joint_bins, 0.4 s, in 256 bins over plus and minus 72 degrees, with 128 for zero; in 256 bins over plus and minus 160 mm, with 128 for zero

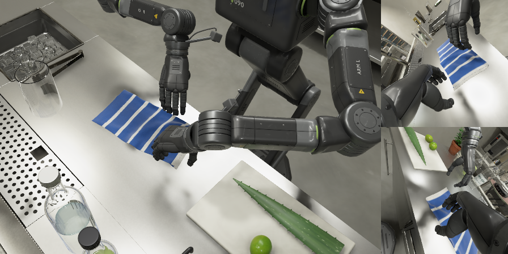R joints 70 31 -81 128 45 -77 56, 355 10 70, 0 1 -100, 76 65 1, 52, tips 15 13 125, 21 80 125, 4 81 125, -13 80 122, -27 83 109. L joints 70 44 -70 91 98 -65 -38, 486 138 68, -1 -1 -100, -20 98 -1, 53, tips 15 -13 124, 21 -81 126, 4 -81 125, -12 -81 122, -27 -83 109. Torso joints 340. Camera 850 549 862, -44 -45 -78, -72 70 0

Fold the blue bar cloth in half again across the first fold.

132 142 128 119 161 158 70 139 128 128 128 128 128 128 128 128 128 128 128 128 128 128 128 129 118 126 127 122 130 137 141 128 128 128 128 128 128 128 128 128 128 128 128 128 128 128 128
